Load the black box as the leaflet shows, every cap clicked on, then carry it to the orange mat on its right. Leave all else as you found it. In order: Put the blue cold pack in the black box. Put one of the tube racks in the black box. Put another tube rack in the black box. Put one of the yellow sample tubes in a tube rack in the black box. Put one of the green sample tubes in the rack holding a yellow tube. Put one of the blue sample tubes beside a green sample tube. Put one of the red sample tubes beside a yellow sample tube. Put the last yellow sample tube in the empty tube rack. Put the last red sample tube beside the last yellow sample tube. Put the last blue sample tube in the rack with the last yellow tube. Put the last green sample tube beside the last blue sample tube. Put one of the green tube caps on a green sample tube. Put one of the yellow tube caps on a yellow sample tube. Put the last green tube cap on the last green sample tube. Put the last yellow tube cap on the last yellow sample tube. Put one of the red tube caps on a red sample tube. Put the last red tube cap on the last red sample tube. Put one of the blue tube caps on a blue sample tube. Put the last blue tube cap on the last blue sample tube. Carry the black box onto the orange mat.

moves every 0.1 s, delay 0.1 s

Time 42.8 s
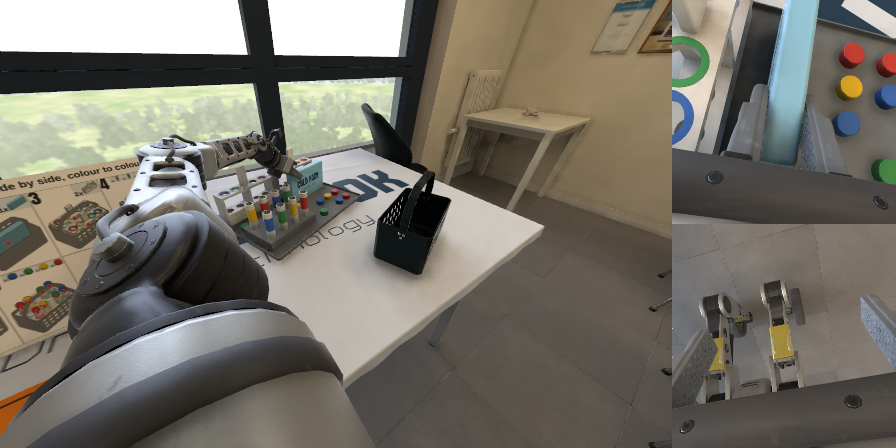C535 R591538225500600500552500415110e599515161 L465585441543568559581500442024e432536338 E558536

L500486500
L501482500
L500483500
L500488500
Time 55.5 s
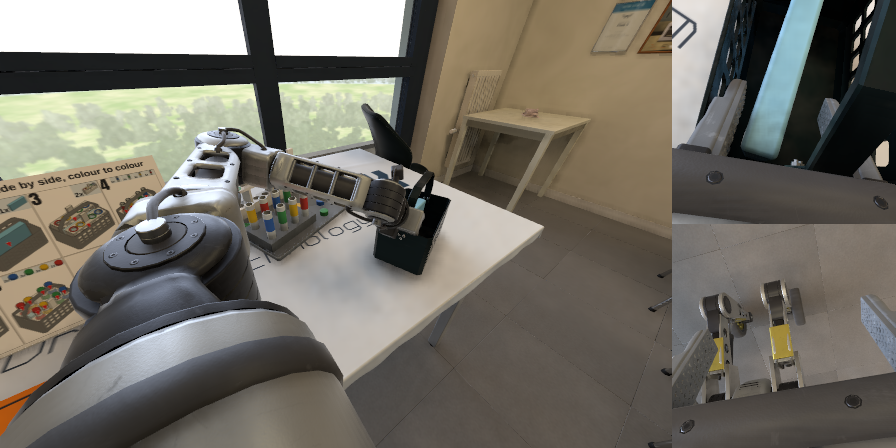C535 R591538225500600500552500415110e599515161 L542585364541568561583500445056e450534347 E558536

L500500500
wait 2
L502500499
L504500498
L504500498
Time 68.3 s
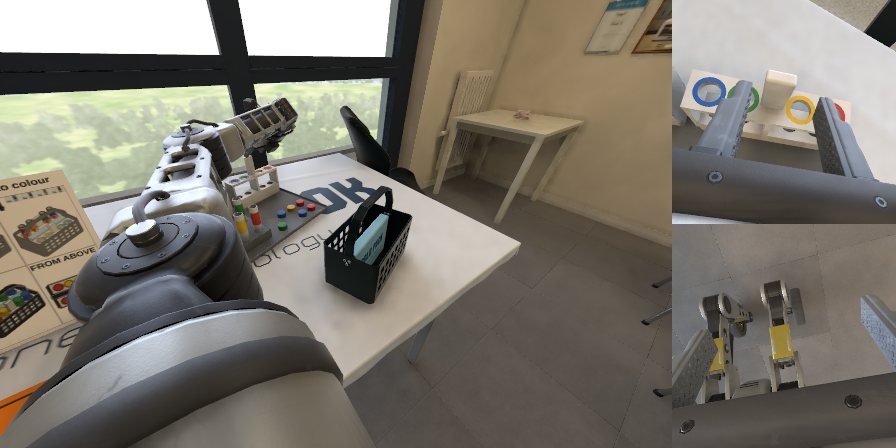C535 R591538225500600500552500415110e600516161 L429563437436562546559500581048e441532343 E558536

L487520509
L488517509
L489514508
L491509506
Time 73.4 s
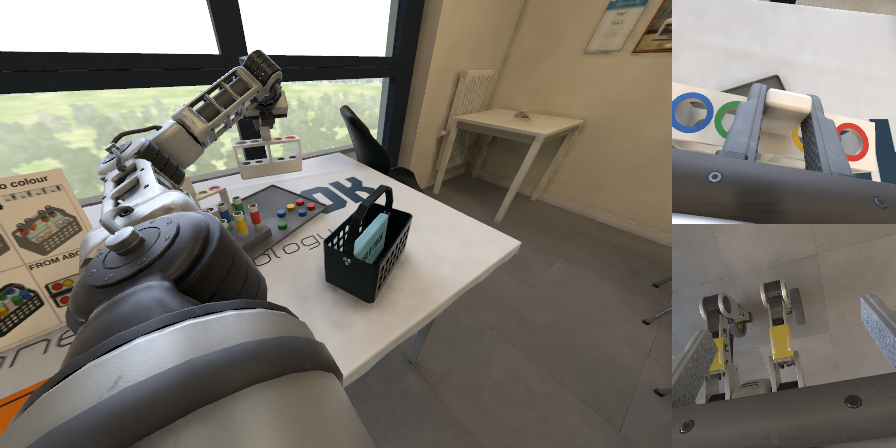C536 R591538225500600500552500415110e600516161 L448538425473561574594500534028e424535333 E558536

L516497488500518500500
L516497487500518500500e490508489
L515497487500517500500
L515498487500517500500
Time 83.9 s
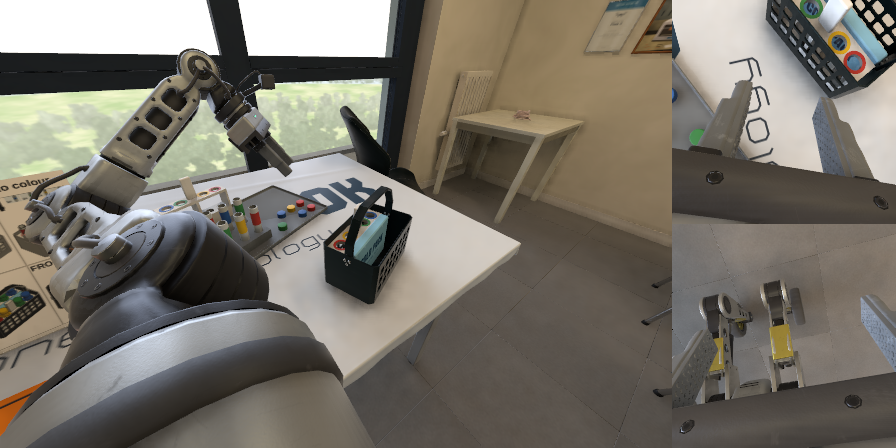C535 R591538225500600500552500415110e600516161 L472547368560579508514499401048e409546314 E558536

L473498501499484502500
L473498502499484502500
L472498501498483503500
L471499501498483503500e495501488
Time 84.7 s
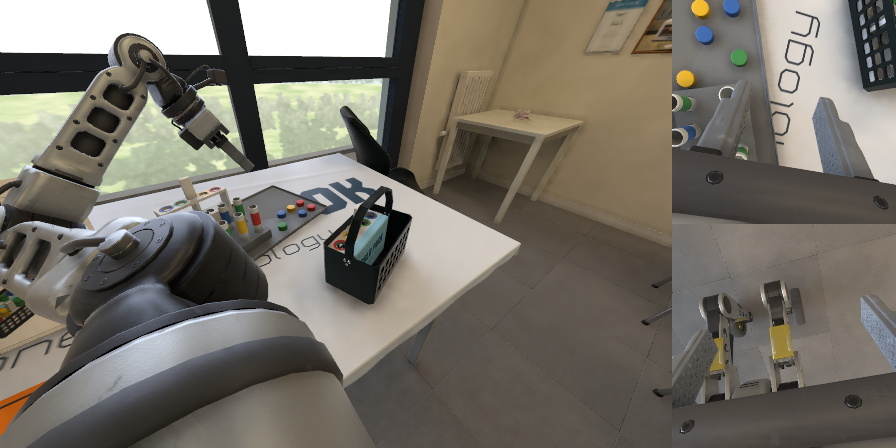C535 R591539225500600500552500415110e600516161 L448546369544584530560497420048e403546301 E558536

L471499498499484503500
L471500498498484503500e496498488
L471501498498483503500
L472501498498484503500
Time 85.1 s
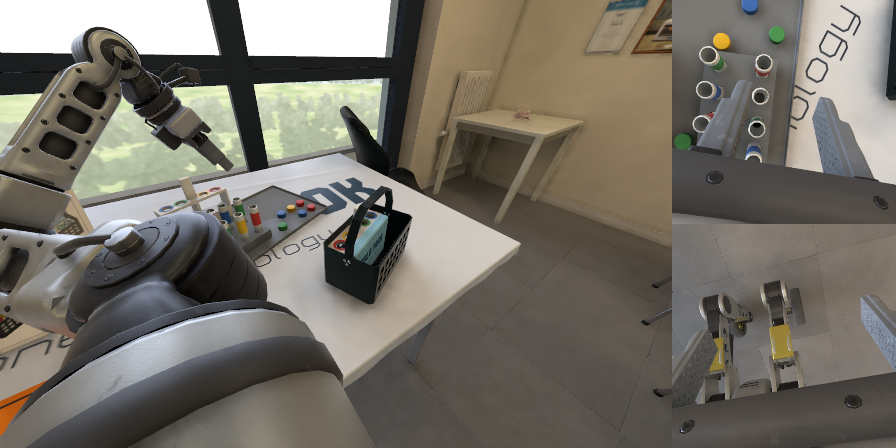C535 R591539225500600500552500415110e600516161 L436546369533587538578498437048e401544295 E558536

L477500498499487502500
L484500498500491501500
L492501499500495501500
hold
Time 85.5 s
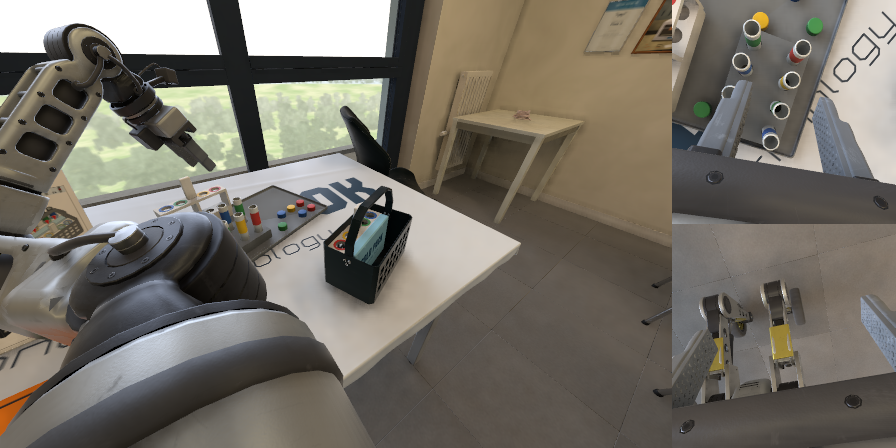C535 R591538225500600500552500415110e600516161 L426546368523588542588499453048e399543291 E558536

L500500500
hold
hold
L498501502499497499500
L495502505498493499500
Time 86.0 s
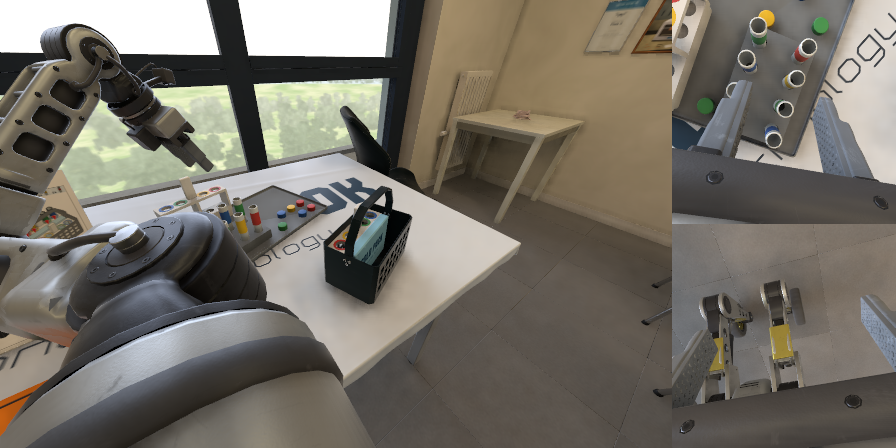C535 R591538225500600500552500415110e600516161 L425546368521588542589500455048e399543290 E558536

L491502508497489499500
L489502509497486499500e501495507
L489503510496484500500
L489504510496484500500
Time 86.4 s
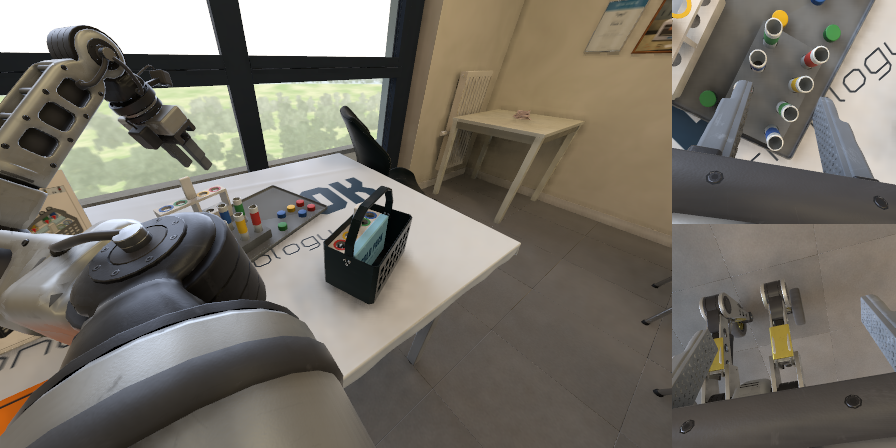C535 R591538225500600500552500415110e600516161 L422547371516590541595497468048e399541292 E558536

L488504510496484499500
L488504510497484499500
L489503510497484499500
L489503510496485499500
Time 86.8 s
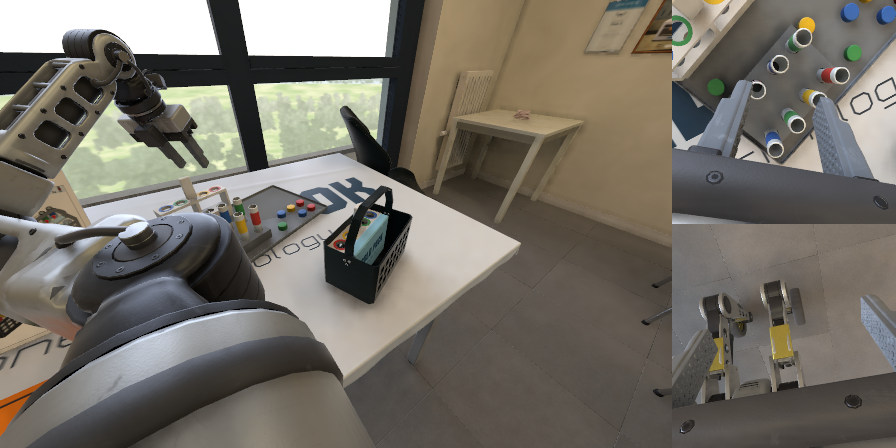C535 R591538225500600500552500415110e600516161 L417548375508592539600495492048e400537295 E558536

L488503510496485499500e503494511
L489503510497484500500
L489503510497484500500
L489503510496485499500
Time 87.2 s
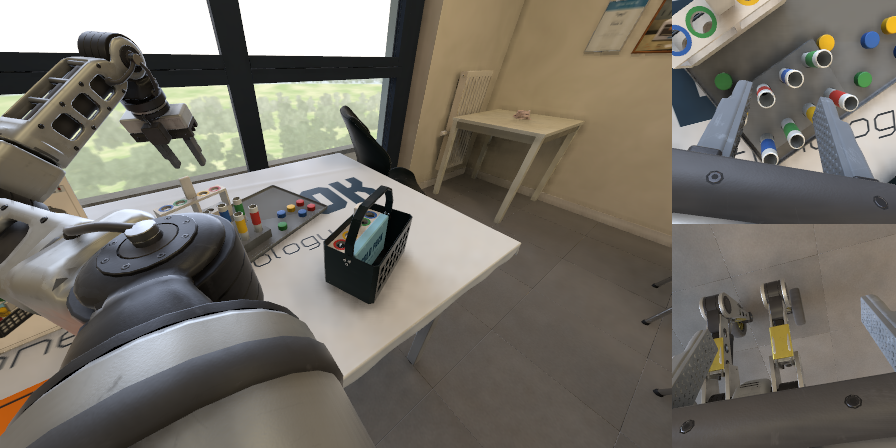C535 R591538225500600500552500415110e600516161 L412550380501594535599494516048e401534299 E558536

L488503510496484499500
L489503510496484500500e504485508
L489503509497485500500
L489503508497485499500
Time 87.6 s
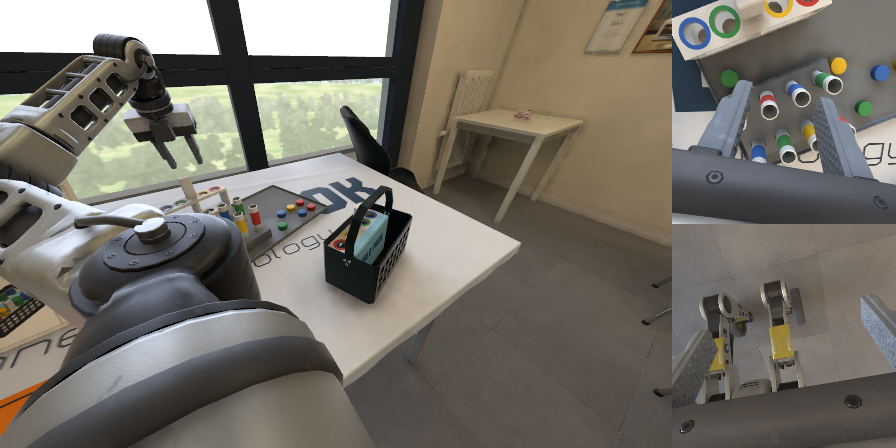C536 R591538225500600500552500415110e600516161 L407551384494596528592494538048e403530304 E558536

L489503509497484499500
L490503510496484499500
L489503509496484500500
L489503509496485500500
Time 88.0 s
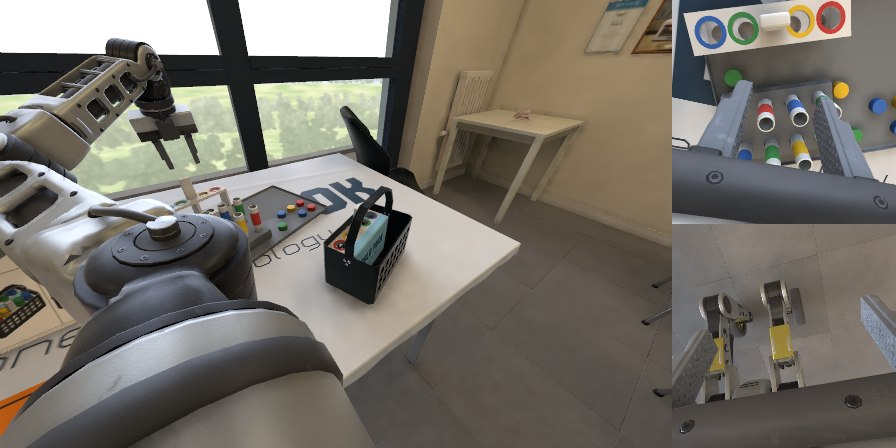C535 R591539225500600500552500415110e600516161 L403553388490597521581496559048e406527309 E558536

L488502509497485499500
L489502509497485499500
L491502507497488500500
L495503505498492500500
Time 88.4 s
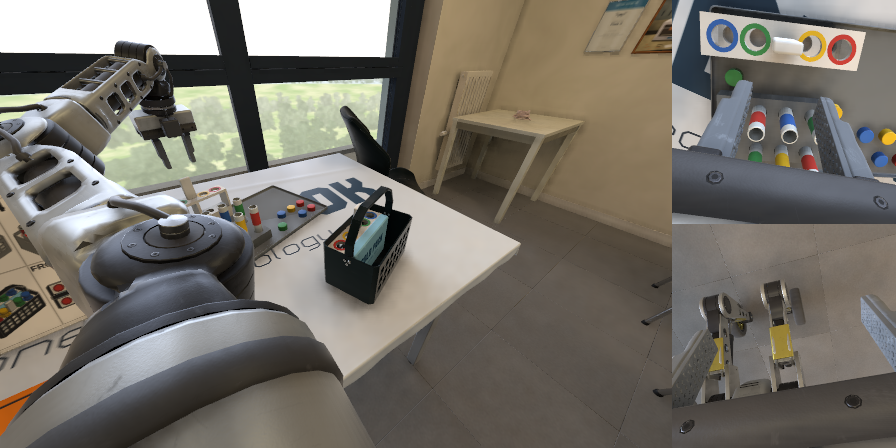C535 R591539225500600500552500415110e600516161 L398554392487598513565498576048e410524317 E558536

L497501503499496500500
L499500501
hold
hold
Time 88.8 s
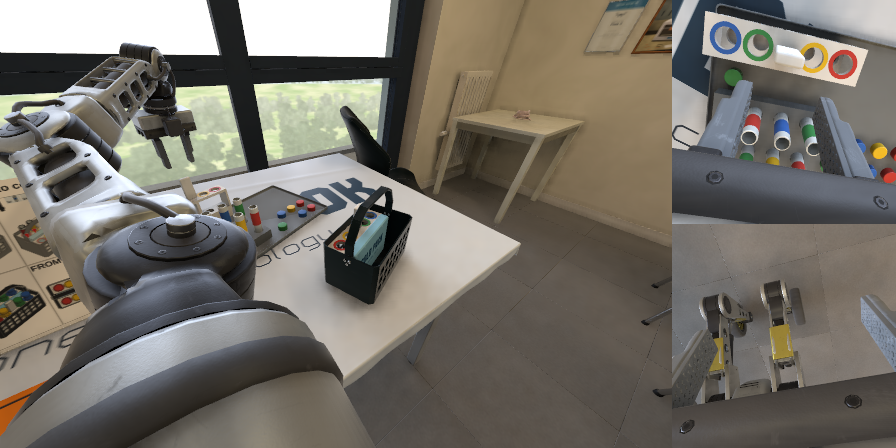C535 R591539225500600500552500415110e600516161 L396554393486599510559500581048e413523320 E558536

L496509503
L493519506501499500500
L491527507
L492530507
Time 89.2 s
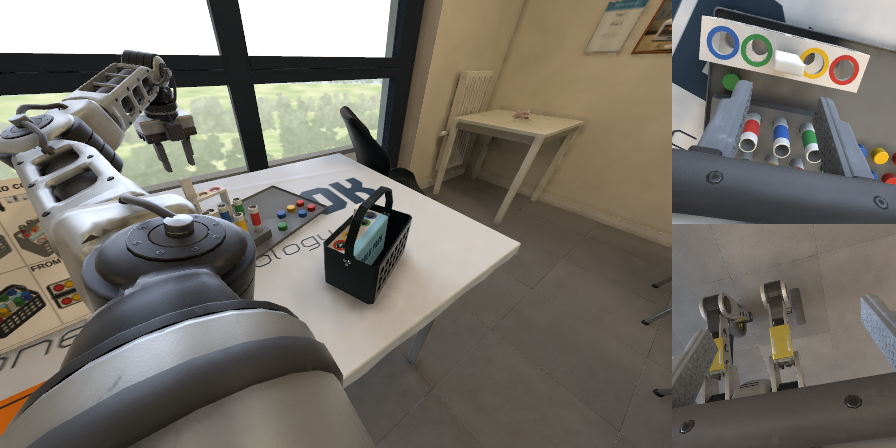C535 R591539225500600500552500415110e600516161 L395558394486599510559500581048e413524320 E558536

L495529506e501512503
L498526504
L499518502
L499511500
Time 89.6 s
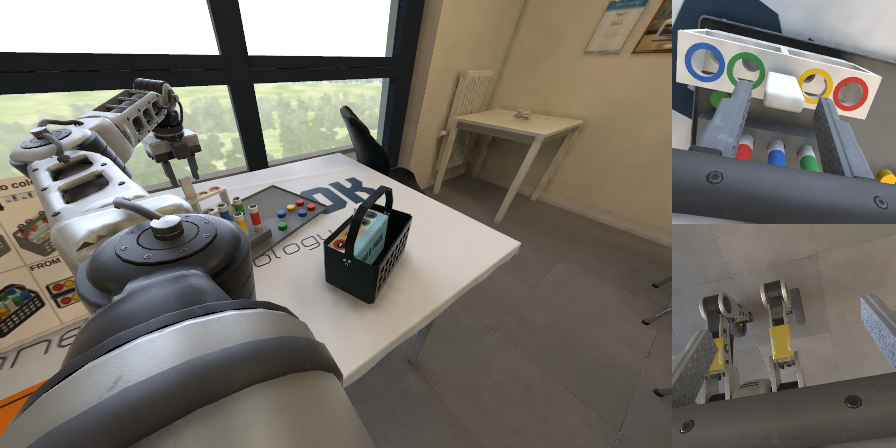C536 R591538225500600500552500415110e600516161 L393570397486599511559500581048e413528321 E558536

L499505500
hold
hold
L500500500500500500460
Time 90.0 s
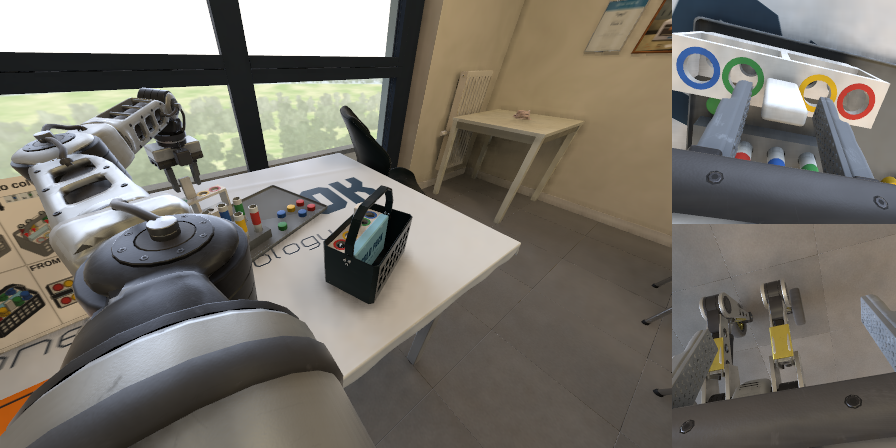C535 R591538225500600500552500415110e600516161 L392573397486598511559499581048e413529321 E558536

L500500500500500500460
L500500500500500500460
L500500500500500500490
L500500500500500500490
L500500500500500500490
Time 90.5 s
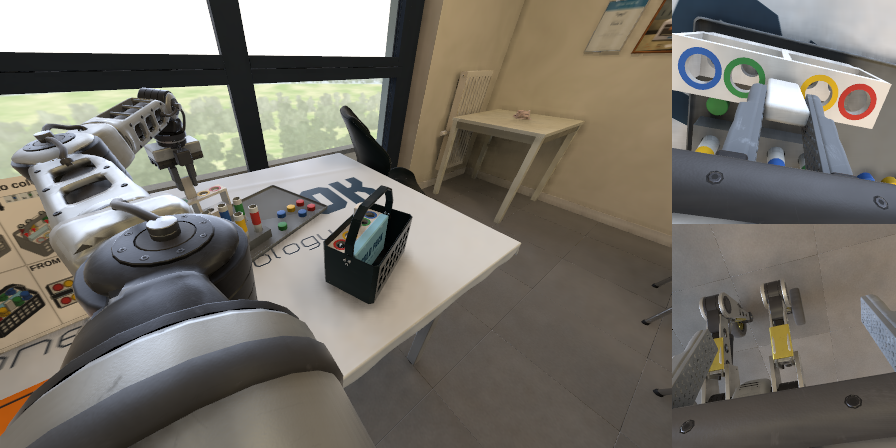C535 R591538225500600500552500415110e600516161 L392573397486598511559500581028e413529321 E558536

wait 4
L500494500
L501487500
L501479499
L502471498500501500500
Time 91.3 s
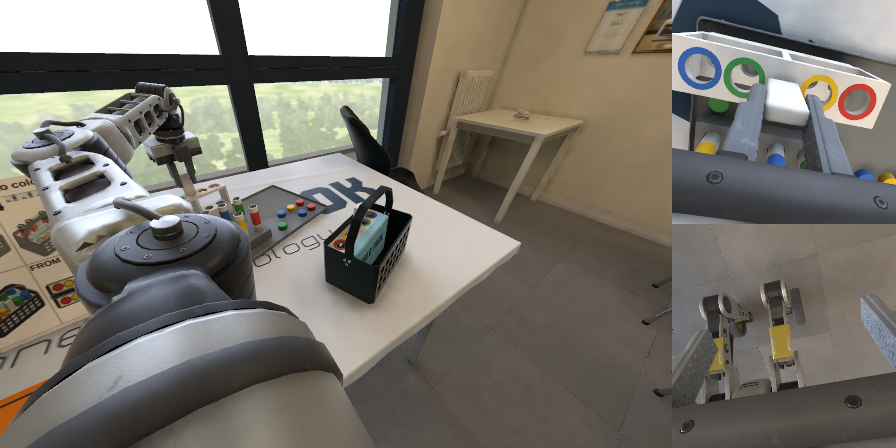C535 R591538225500600500552500415110e600516161 L393570397486599510559500581028e413528321 E558536

L505460498500502500500
L509452498500503500500e508485507
L512451497500503500500
L513457496500504500500e507478502
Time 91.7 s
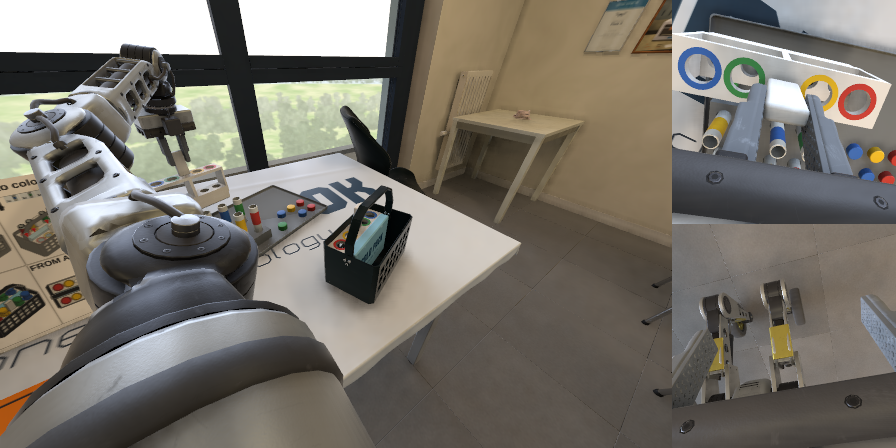C535 R591538225500600500552500415110e600516161 L395552396487599511561500579028e415523323 E558536

L514468497500508500500e503478497
L516478498500513500500e500482494
L519486499500516500500
L520489499500517500500e498489492
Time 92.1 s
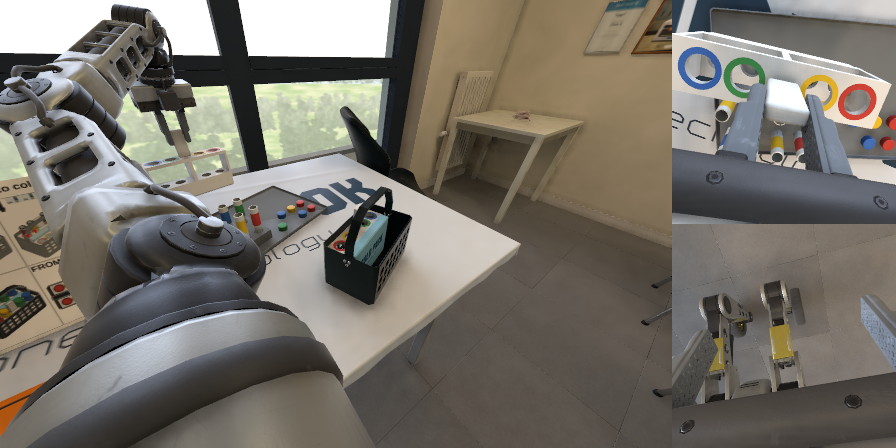C535 R591539225500600500552500415110e600516161 L402540395488599512572500569028e417515322 E558536

L522491499500517500500e499488492
L523492499500517500500e500488493
L524493499500517500500e500490494
L524493499500517500500e501490495
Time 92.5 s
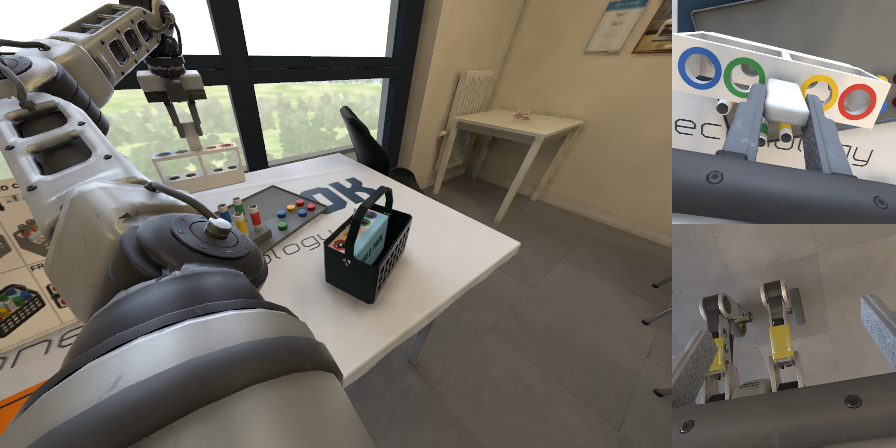C535 R591538225500600500552500415110e600516161 L411536394492599515587500549028e416510320 E558536

L524494499500517500500
L524494498500517499500
L522494498500517499500e500494497
L521494497500517500500e501490496
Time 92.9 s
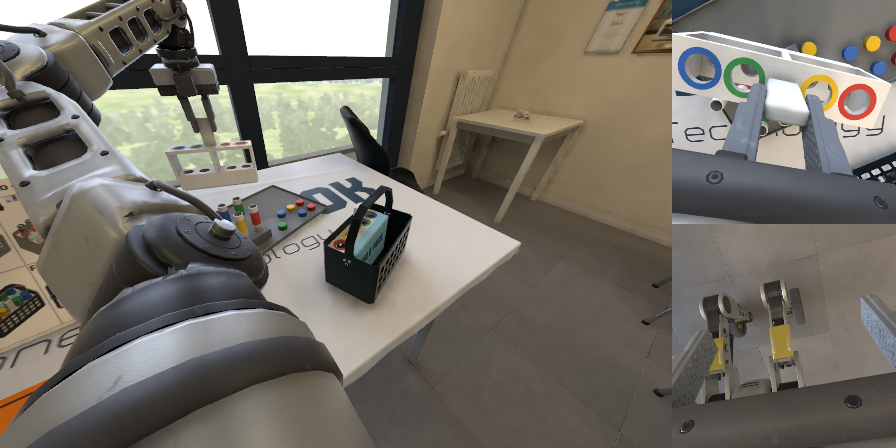C536 R591538225500600500552500415110e600516161 L422533394496599516597500526028e417507318 E558536

L522494496500517500500
L522494496500517500500
L521495496500517500500
L521495496500517500500e502495498
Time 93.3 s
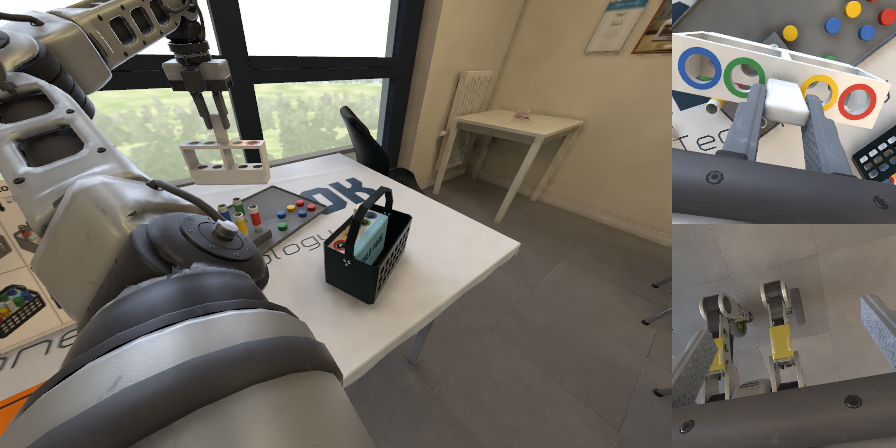C535 R591539225500600500552500415110e600516161 L430532392499599517600500504028e417505317 E558536

L521495496500517499500e503491497
L521494496500517499500
L521494496500517500500
L520495496500517500500
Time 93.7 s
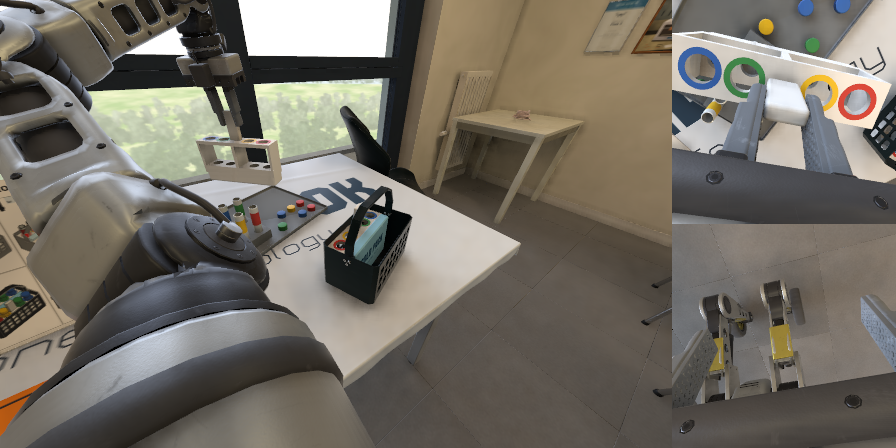C535 R591538225500600500552500415110e600516161 L440529390505599516597499475028e418502317 E558536

L521496495500517500500e503496500
L521496495500517500500e504492498
L520495495501517500500
L520495495500517500500
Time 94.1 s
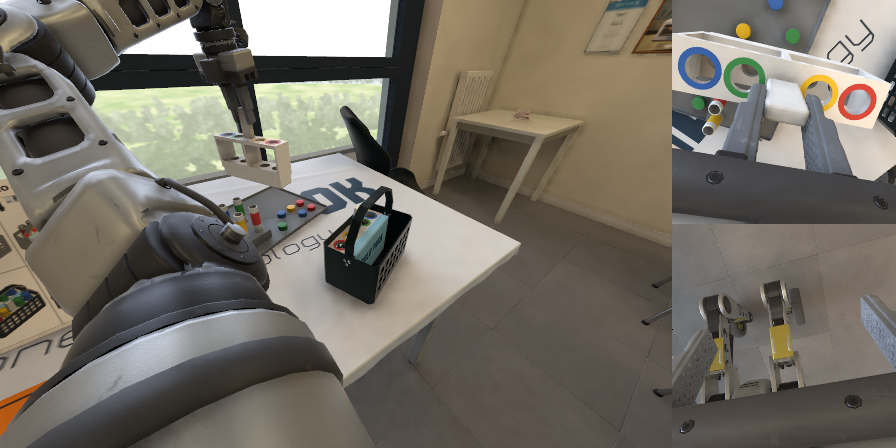C535 R591538225500600500552500415110e600516161 L448528388508599515589500454028e420501318 E558536

L520496495500517500500
L519497495500516500500
L512498497500510499500
L504499499
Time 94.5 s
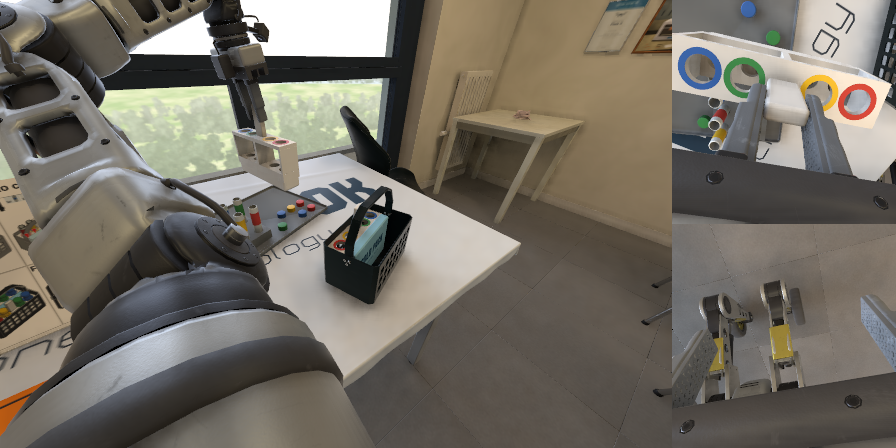C535 R591539225500600500552500415110e600516161 L457526386512599513573500432028e421501319 E558536

hold
L499499499500500500500
L501499499500501500500
L508498497500507500500e503494498
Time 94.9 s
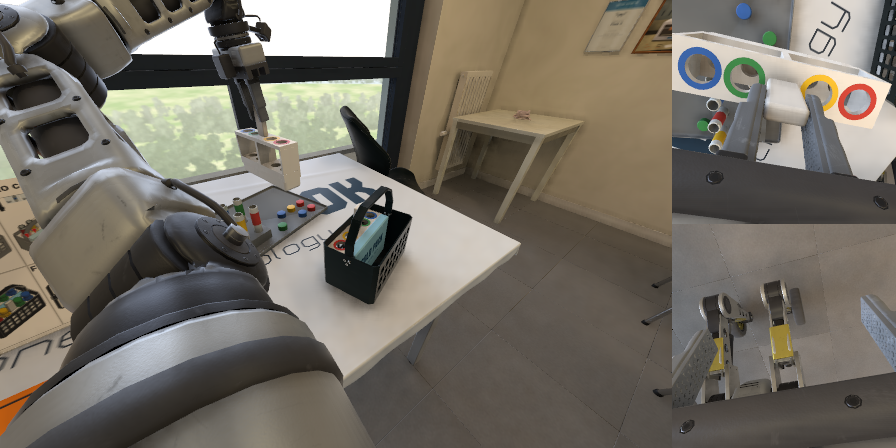C535 R591539225500600500552500415110e600516161 L457526386512598512573500431028e421501320 E558536

L517497495500514500500e506490498
L521495493500517500500
L520495493500517500500
L520496493500517500500
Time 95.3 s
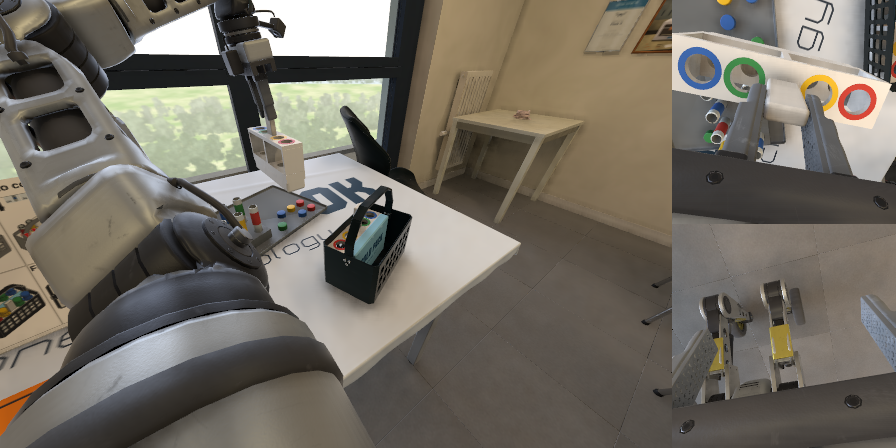C535 R591538225500600500552500415110e600516161 L464524383514598510557500418028e423498320 E558536

L520497492500517500500
L520497491500517500500e506494502
L520497491500517500500e507490499
L519495491500517499500
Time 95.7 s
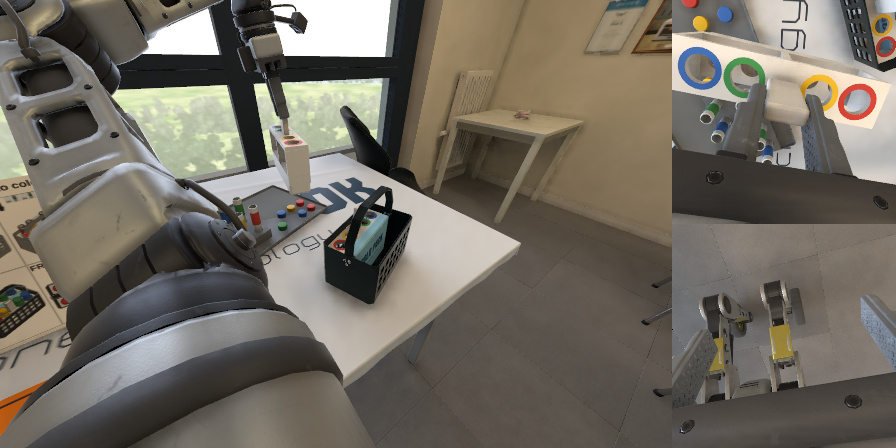C536 R591538225500600500552500415110e600516161 L472523380516599506535500406028e426497321 E558536

L519495492500517499500
L519496492500517500500
L519496492500517500500
L519496491500517500500
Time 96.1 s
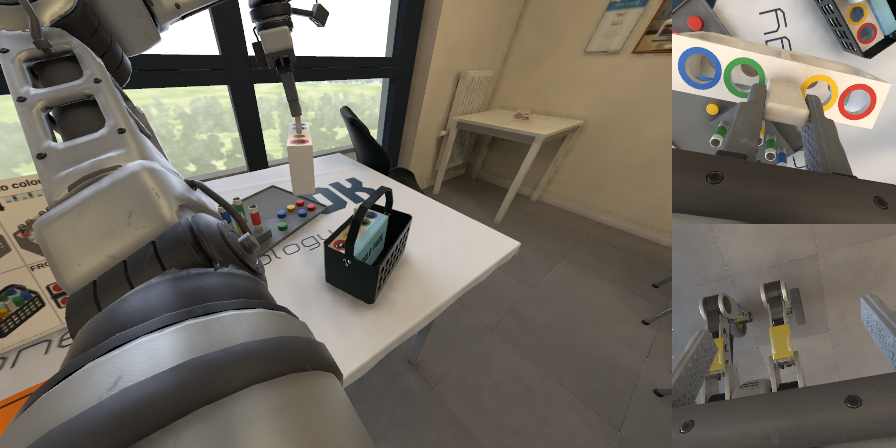C535 R591538225500600500552500415110e600516161 L480521376517599501510500401028e429495323 E558536

L518496490500517500500
L518497490500517500500
L519497490500517499500
L521496489500517499500
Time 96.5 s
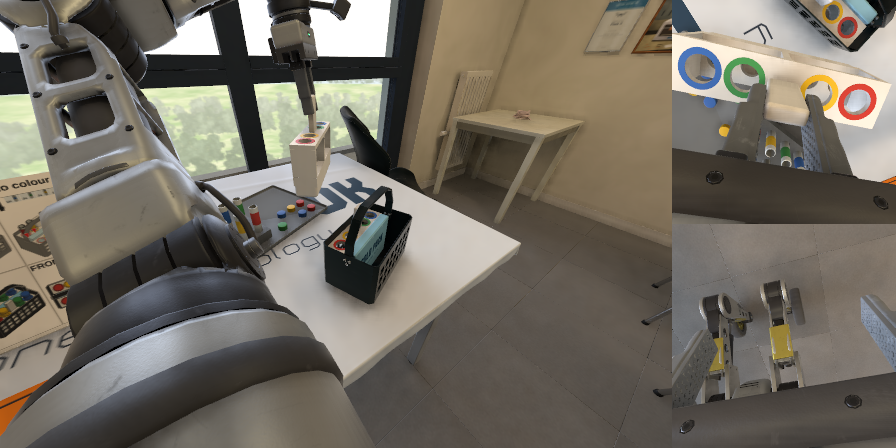C535 R591538225500600500552500415110e600516161 L488520372517599497485500401028e433494325 E558536

L521496488500517500500
L523496487500517500500
L524496487500517500500
L526496486500516499500
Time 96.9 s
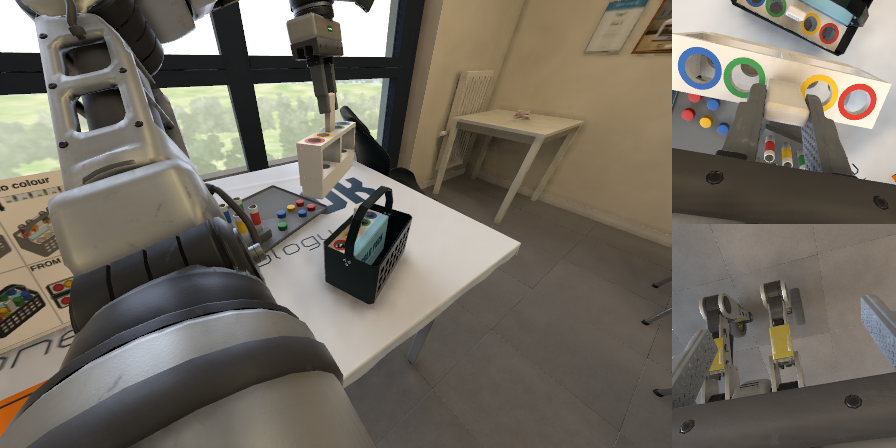C535 R591538225500600500552500415110e600516161 L498519367516598493460500408028e438492327 E558536

L528496484500515499500
L533495479500509500500
L538495475
L542496472
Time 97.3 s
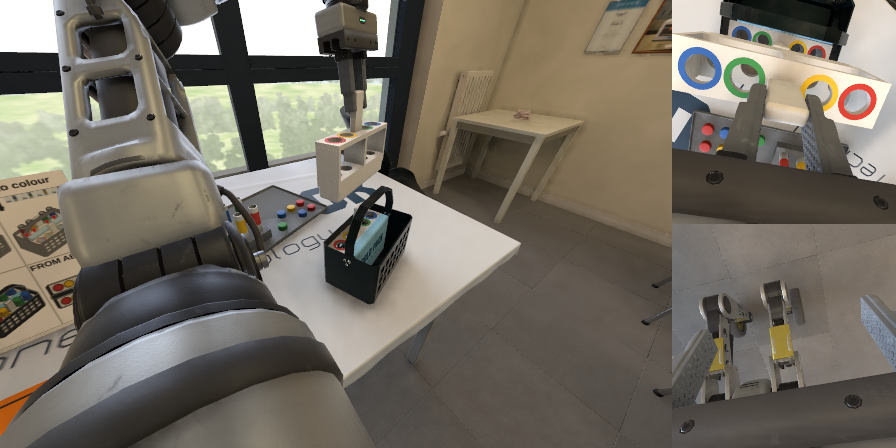C536 R591538225500600500552500415110e600516161 L511517359514598490445500417028e445487327 E558536

L542499472
L536506477
L527514483
L513528491
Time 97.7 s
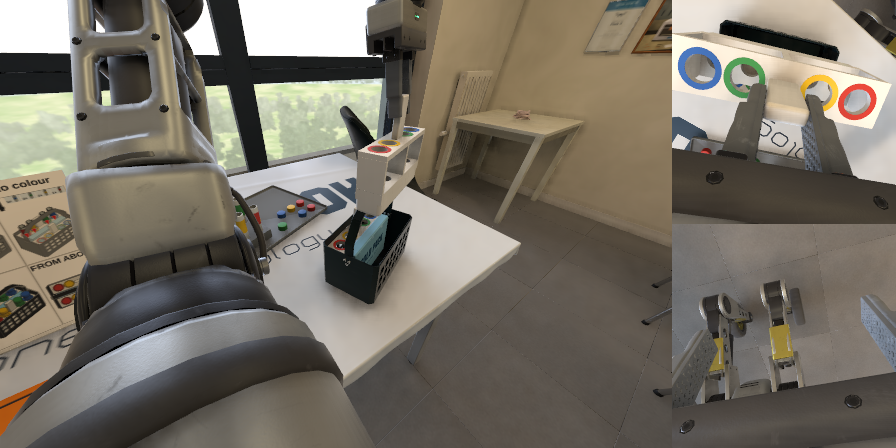C535 R591538225500600500552500415110e600516161 L525517349514599490445500417028e454481325 E558536

L502539497
L498540500
L499532501
L500518500
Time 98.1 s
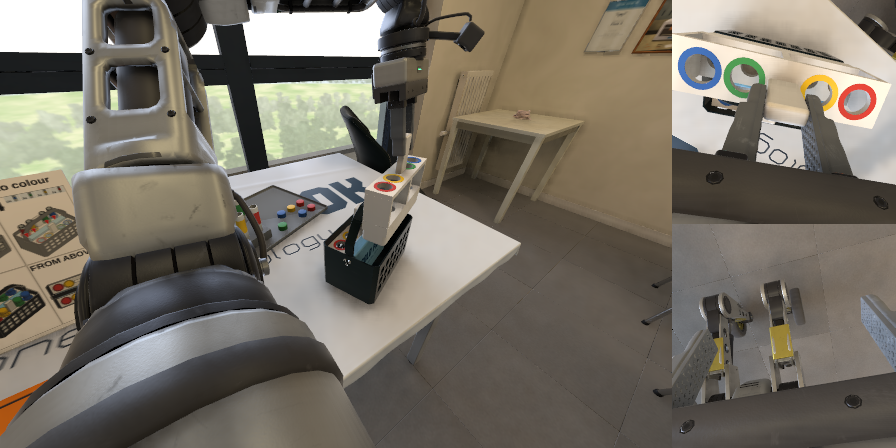C536 R591538225500600500552500415110e600516161 L529533347515598490445500416028e453484328 E558536

hold
hold
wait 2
L499501502
L498503503500501500500
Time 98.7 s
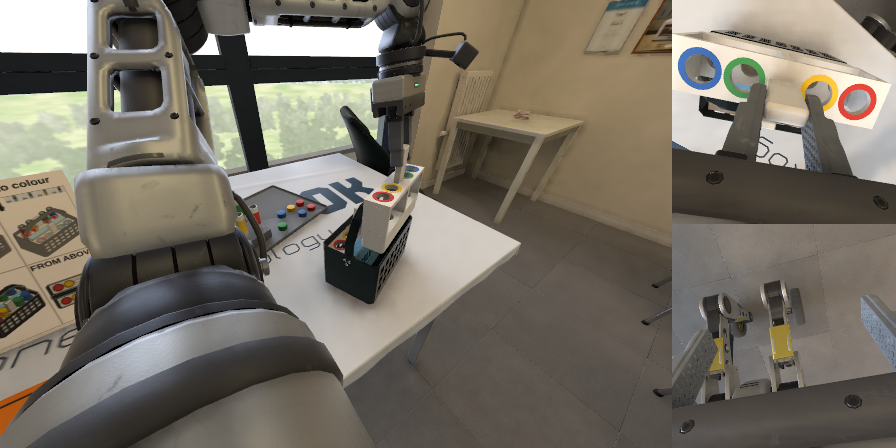C535 R591538225500600500552500415110e600516161 L529536347515598490445500416028e452486329 E558536

L497506503
L497507502
L498507501
L499507500
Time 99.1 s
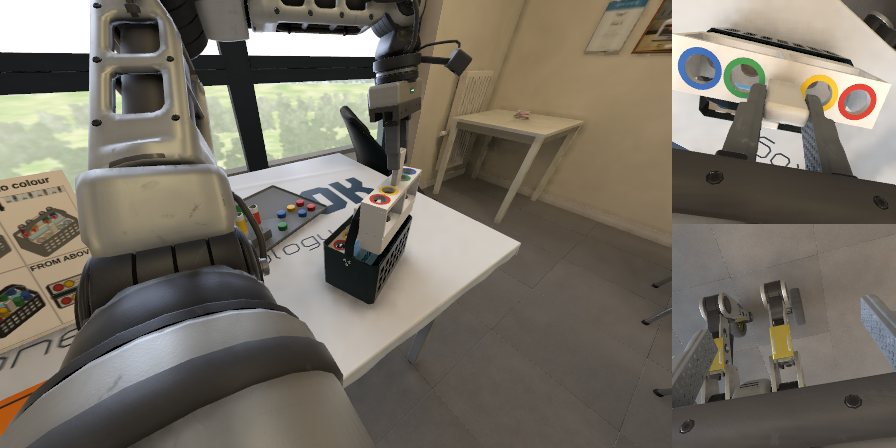C535 R591538225500600500552500415110e600516161 L528538348515598490445500417028e451487330 E558536

L500506500
L500504501
hold
hold
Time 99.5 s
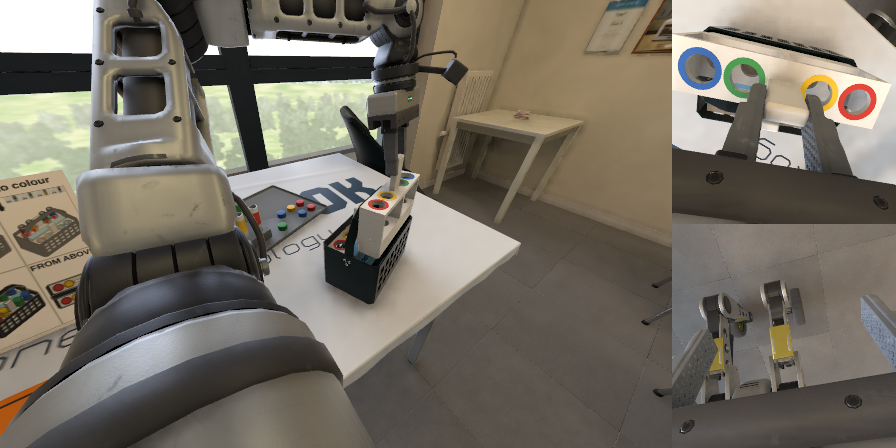C535 R591538225500600500552500415110e600516161 L528541348514598490444500417028e451488331 E558536

hold
L501501499
L501503499
L501505499
L500506499499499500500
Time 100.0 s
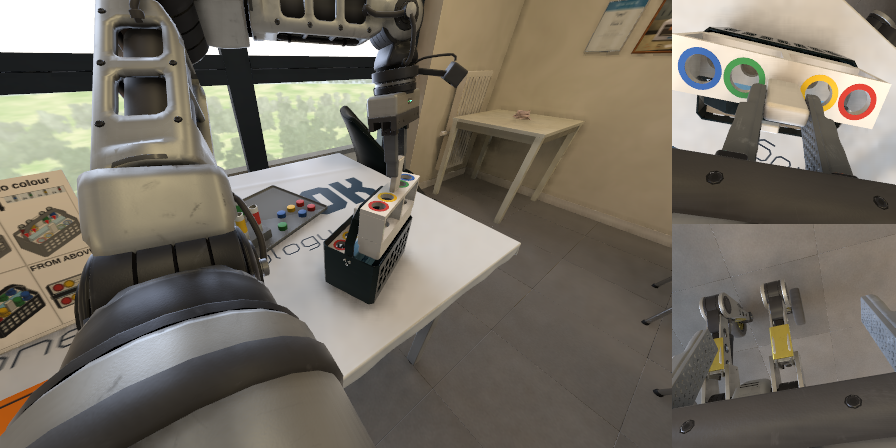C535 R591538225500600500552500415110e600516161 L528542348515598490444500417028e451488331 E558536

L500507499
L500508500
L500509500
L499509500
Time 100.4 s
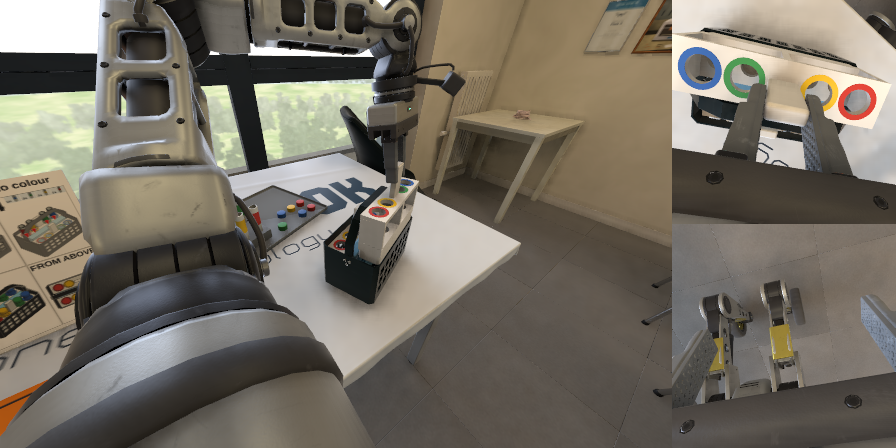C535 R591538225500600500552500415110e600516161 L528545348515598489445499416028e451489332 E558536

L499509500
L500509500
L500507500
L500504500
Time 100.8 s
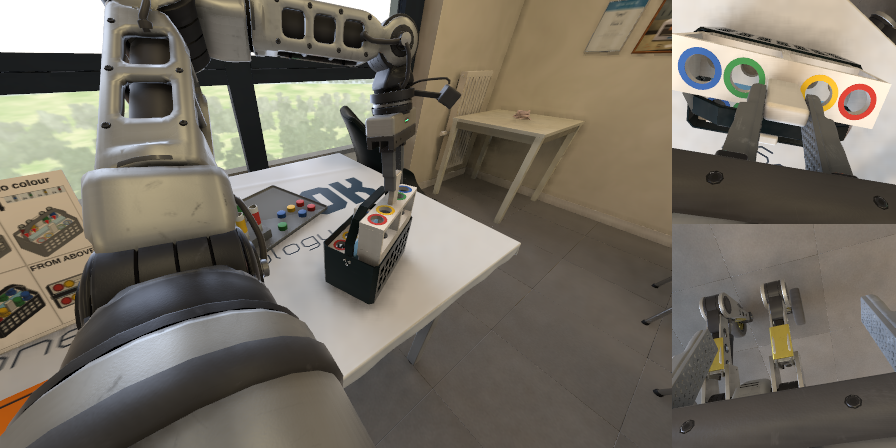C535 R591538225500600500552500415110e600516161 L528549348515598490445499416028e451490332 E558536

L500502500
hold
hold
hold
